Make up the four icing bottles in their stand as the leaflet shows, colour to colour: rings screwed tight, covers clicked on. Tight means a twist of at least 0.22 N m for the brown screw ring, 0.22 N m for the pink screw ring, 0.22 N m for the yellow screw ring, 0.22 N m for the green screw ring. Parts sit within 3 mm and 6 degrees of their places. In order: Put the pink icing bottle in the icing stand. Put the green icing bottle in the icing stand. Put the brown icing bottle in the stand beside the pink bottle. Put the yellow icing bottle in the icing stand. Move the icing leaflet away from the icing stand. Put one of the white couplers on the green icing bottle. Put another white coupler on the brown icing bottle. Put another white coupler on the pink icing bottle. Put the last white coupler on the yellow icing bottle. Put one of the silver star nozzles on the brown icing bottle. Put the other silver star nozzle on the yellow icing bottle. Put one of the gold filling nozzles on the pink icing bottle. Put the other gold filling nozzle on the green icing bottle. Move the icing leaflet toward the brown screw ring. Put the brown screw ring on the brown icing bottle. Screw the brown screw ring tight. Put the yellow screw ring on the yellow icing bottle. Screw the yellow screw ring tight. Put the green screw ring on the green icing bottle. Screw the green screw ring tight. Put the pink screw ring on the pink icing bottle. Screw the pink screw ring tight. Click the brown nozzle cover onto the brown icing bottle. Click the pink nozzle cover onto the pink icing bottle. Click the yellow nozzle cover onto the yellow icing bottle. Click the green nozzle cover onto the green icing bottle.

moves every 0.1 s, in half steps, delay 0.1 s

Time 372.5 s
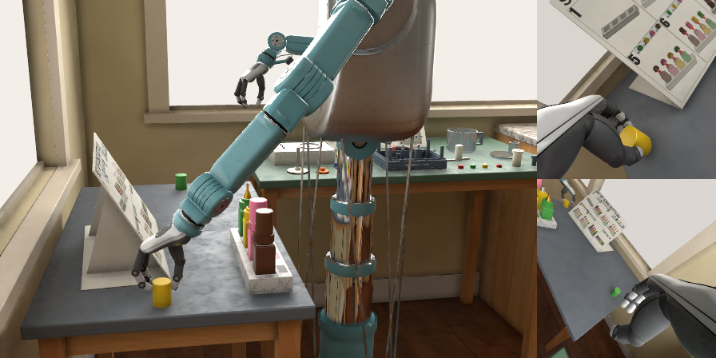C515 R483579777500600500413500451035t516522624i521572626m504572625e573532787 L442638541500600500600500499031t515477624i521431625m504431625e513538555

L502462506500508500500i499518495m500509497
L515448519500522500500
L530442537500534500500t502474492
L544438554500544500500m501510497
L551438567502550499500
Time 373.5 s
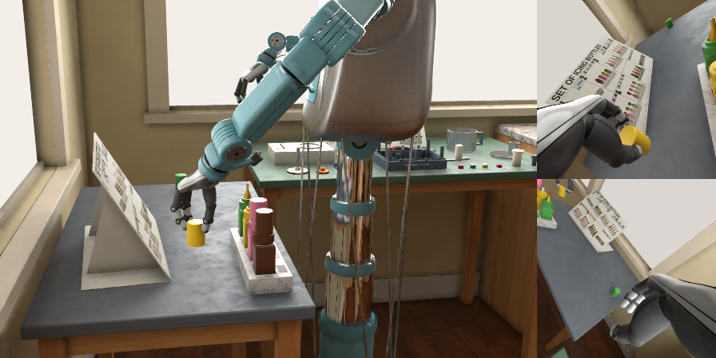C515 R483579777500600500413500451035t516522624i521572626m504572625e573532787 L463608568499600499574500433030t515476624i522432625m504431625e526509534

L556442576502552499500
L556444576502554499500
L556446576500554500500
L552454574500550500500
L548464569500546497500
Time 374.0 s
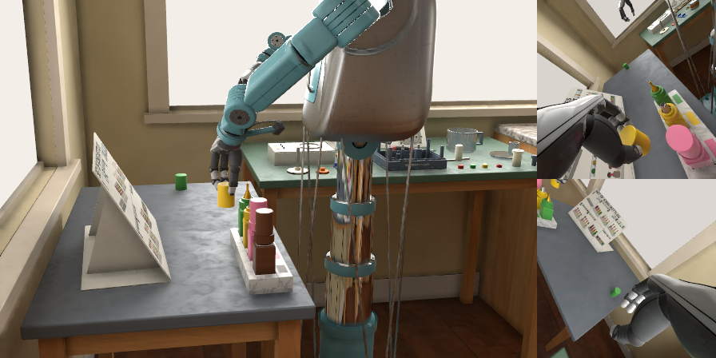C515 R483579777500600500413500451035t516522624i521572626m504572625e573532787 L477595586499600499539500408030t515476624i522432625m504431625e531503532

L542478561500540497500
L536494551500532500500
L529514539500526500500
L523530528502524499500
L511544514502520499500
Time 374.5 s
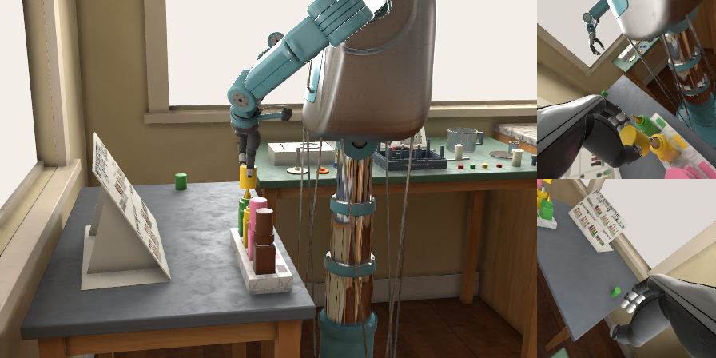C515 R483579777500600500413500451035t516522624i521572626m504572625e573532787 L487593600500600499509499400030t515476624i522432625m504431625e525505534

L502548506502514499500
L500540503
L500526500500502500500
L502512499
hold
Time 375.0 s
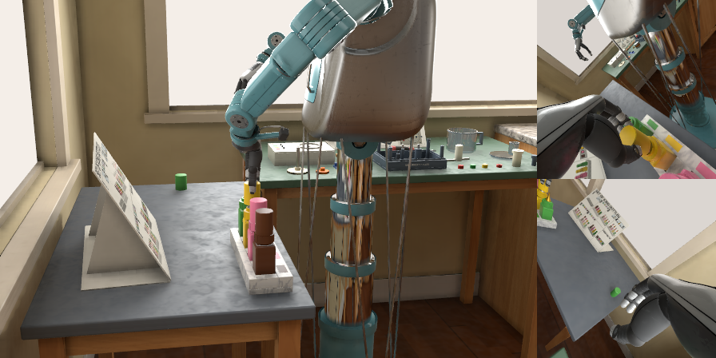C515 R483579777500600500413500451035t516522624i521572626m504572625e573532787 L488603601500600500499500400030t515476624i522432625m504431625e520509536

hold
hold
L502502496501500502500
L504504492505500503500
L503508495
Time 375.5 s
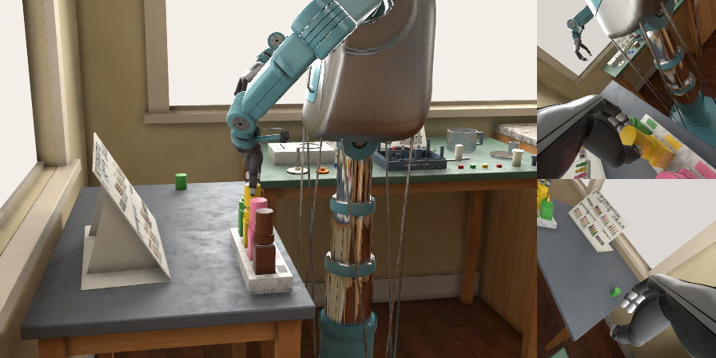C515 R483579777500600500413500451035t516522624i521572626m504572625e573532787 L488604600499600502500502400030t515476624i522432625m504431625e522509536

L502510499t503474492
L500510500
L500510500
L500512500
L500512500
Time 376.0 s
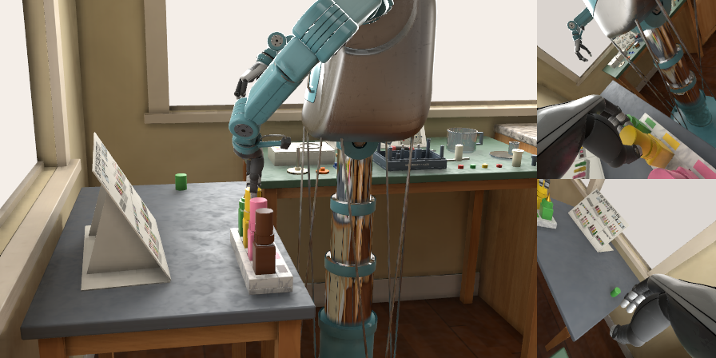C515 R483579777500600500413500451035t516522624i521572626m504572625e573532787 L488606600499600503500503400029t516476624i522432625m504431625e521511536

L500512500
L500516497
L500518497
L499500498
L500500497
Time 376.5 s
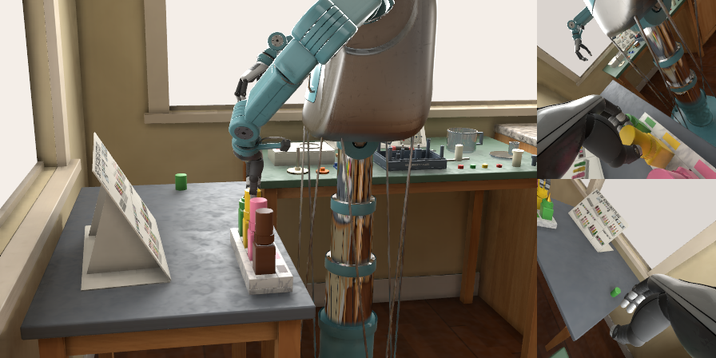C515 R483579777500600500413499451035t516522624i521572626m504572625e573532787 L488607600499600502500502400029t516476624i522432625m504431625e521511537

hold
hold
hold
hold
L500500500
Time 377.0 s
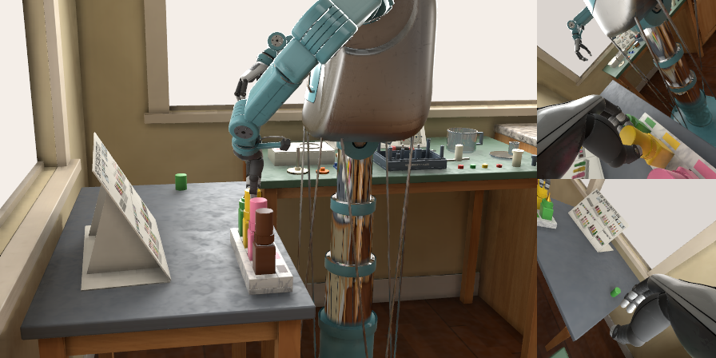C515 R483579777500600500413500451035t516522624i521572626m504572625e573532787 L488607600499600503500503400029t516476624i522432625m504431625e521511537

hold
hold
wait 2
Le507508499
Le516516497
Le523522497
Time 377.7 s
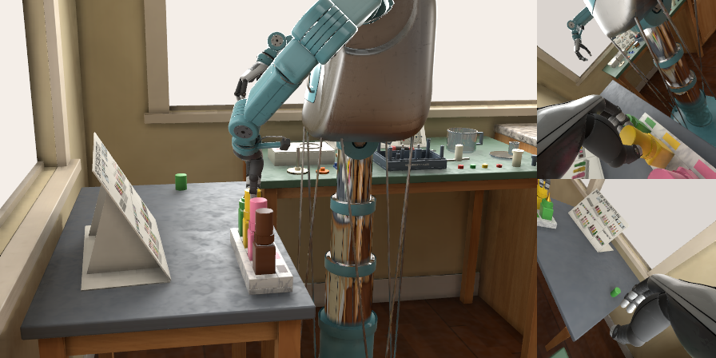C515 R483579777500600500413500451035t516522624i521572626m504572625e573532787 L488607601499600502500502400029t516476624i522432625m504432625e522513536

Le524526498
Le523524500
Le520520499
Le521522501
Le523526502
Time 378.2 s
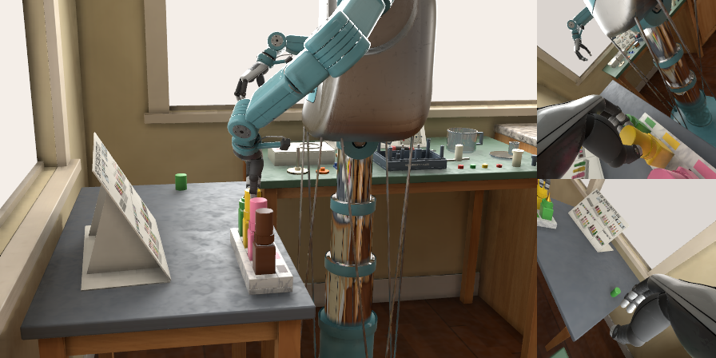C515 R483579777500600500413500451035t516522624i521572626m504572625e573532787 L488607600499600502500502400029t516476624i522432625m504432625e529519536

Le523526502
Le524526504
Le523528507
Le523528507
Le525532508
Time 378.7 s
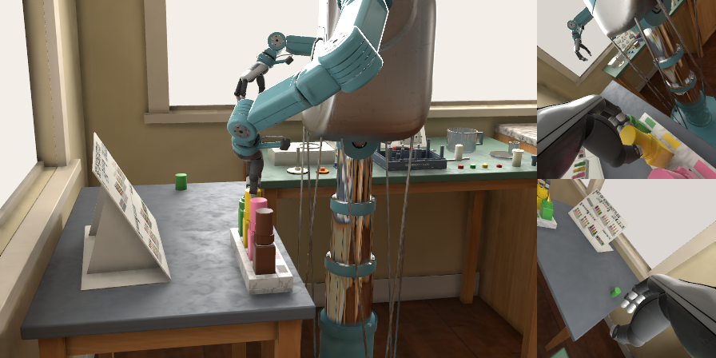C515 R483579777500600500413500451035t516522624i521572626m504572625e573532787 L488607600499600502500502400029t516476624i522432625m504432625e535526537

Le527534511
Le528536516
Le528540519
Le530544522
Le531548529
